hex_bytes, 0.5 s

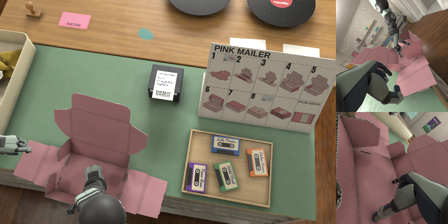R -243 1087 197, 1 100 -2, -32 2 95, 59, tips 13 -11 103, 13 85 105, 5 37 62, -8 34 55. L -475 1014 274, 26 97 2, -96 26 -6, 18, tips 14 -18 91, 14 -61 92, 5 -36 62, -8 -34 56. Base. Camera 1100, 1 92 38, 100 -1 0

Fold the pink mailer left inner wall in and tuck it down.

6CF7F978B7757FD8665408008008008008008008008008008008008007FF800800800800800C73800800800800800800800800800800800800800800800
